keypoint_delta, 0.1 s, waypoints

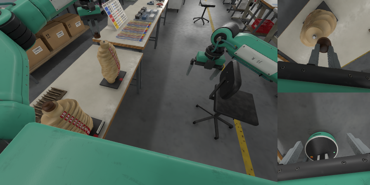R 326 405 421, 0 100 0, 95 0 -30, 110. L -262 300 691, 1 100 1, -93 1 -36, 20. Base. Camera 1458, 0 80 60, 100 0 0

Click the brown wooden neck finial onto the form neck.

R499499500501501498501500500 L509502517524499510487499495 B500500499
